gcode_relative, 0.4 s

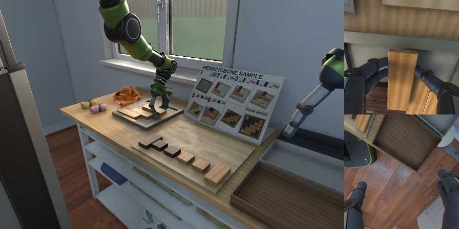R 659 -69 1074, 0 0 -100, 100 0 0, 126, tips 0 -75 146, 12 74 147, -12 74 147. L 251 575 830, 0 3 -100, -62 -79 -3, 41, tips 0 29 145, 12 -29 146, -12 -29 146. Base. Camera 384 -430 1269, -6 91 -42, 100 6 -1

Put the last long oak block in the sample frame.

T2 G91 G1 X-0.1 Y-0.1 Z-7.7 A0.0 B0.0 C0.0 S26.9
